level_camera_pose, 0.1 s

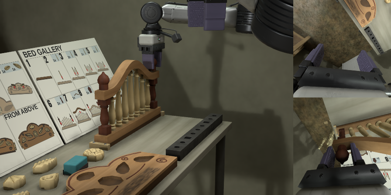R 17 232 1536, 0 100 0, -45 0 -89, 45. L 115 55 909, 0 100 0, -19 0 98, 94. Base. Camera 419, 0 22 98, 100 1 0
R504558634500600500455500411045 L529514477500600500481500598094 B500500500

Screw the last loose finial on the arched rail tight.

R504558634500600500455500411005
